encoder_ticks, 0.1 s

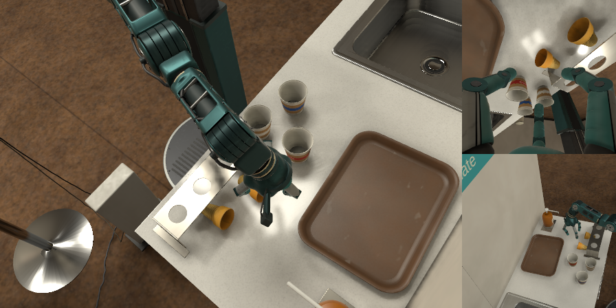R joints -71 73 26 20 -79 159, 226 577 1071, -18 -26 -95, 12 -96 24, 84, tips 0 -50 153, 43 25 153, -43 25 153. Torso joints 728. Camera 467 841 1830, -28 -42 -86, -63 76 -17
1241,2884,2341,2280,1144,3861,84,0,-50,153,43,25,153,-43,25,153,728

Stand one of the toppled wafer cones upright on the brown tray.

1242,2881,2358,2279,1131,3865,84,0,-50,153,43,26,153,-43,26,153,706
